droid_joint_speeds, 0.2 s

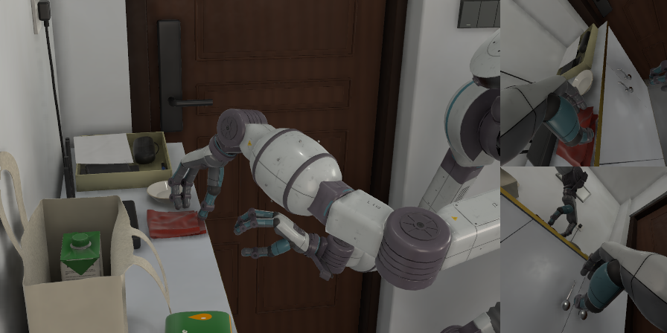R joints 34 29 -25 118 99 43 -87, 738 -215 804, 95 -17 -27, 27 -4 96, 48, tips 21 24 153, 30 92 154, 6 93 154. L joints 119 23 -71 85 68 -67 -1, 888 -65 985, 23 10 -97, -55 83 -5, 47, tips 21 -24 153, 30 -92 154, 6 -91 154. Torso joints 308. Camera 1044 1404 1679, -18 -91 -37, -98 19 1

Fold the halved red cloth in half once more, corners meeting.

[0.00, 0.00, 0.00, 0.00, 0.00, 0.00, 0.00, 0.60, 0.000, 0.000, 0.000, 0.000, 0.000, 0.000, 0.000, 0.000, 0.000, -0.02, 0.01, 0.00, 0.02, -0.01, 0.01, 0.01, 0.60, 0.000, 0.000, 0.000, 0.000, 0.000, 0.000, 0.000, 0.000, 0.000, 0.000]
